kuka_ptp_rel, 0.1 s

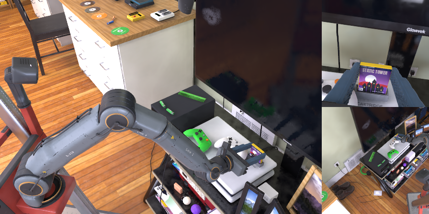R joints -15 46 98 -43 -46 -155, 888 350 733, 68 69 -26, 71 -70 -1, 61. Torso joints 380. Camera 745 -545 1695, -21 74 -64, 97 22 -6

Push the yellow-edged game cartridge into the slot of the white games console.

PTP_REL {A1 -0.01, A2 0.39, A3 -0.06, A4 0.23, A5 -0.23, A6 -0.31}
GRIP(50.9)
